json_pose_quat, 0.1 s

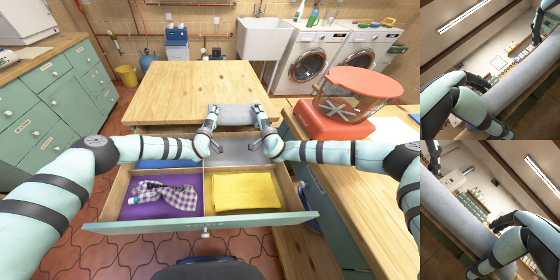R 705 -236 820, 83 8 -55, 54 5 84, 76, tips 12 -5 105, 18 84 106, 4 83 106. L 706 -63 817, 79 -28 -54, -51 18 -84, 76, tips 12 5 105, 18 -84 105, 3 -83 105. Base. Head -3 34. Camera 222 -6 1242, 64 -4 -77, -5 -100 1
{"right": {"position": [0.705, -0.236, 0.820], "rotation": [0.321, 0.594, 0.648, 0.352], "gripper": 0.076, "thumb": [0.012, -0.005, 0.105], "index": [0.018, 0.084, 0.106], "middle": [0.004, 0.083, 0.106]}, "left": {"position": [0.706, -0.063, 0.817], "rotation": [0.276, -0.507, 0.718, -0.389], "gripper": 0.076, "thumb": [0.012, 0.005, 0.105], "index": [0.018, -0.084, 0.105], "middle": [0.003, -0.083, 0.105]}, "base": [0.000, 0.000, 0.000], "head": [-0.052, 0.600]}

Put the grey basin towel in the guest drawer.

{"right": {"position": [0.705, -0.236, 0.824], "gripper": 0.073, "thumb": [0.012, -0.001, 0.105], "index": [0.018, 0.081, 0.106]}, "left": {"position": [0.706, -0.062, 0.824], "gripper": 0.070, "thumb": [0.013, 0.000, 0.105], "index": [0.018, -0.080, 0.106], "middle": [0.003, -0.082, 0.105]}, "head": [-0.052, 0.602]}
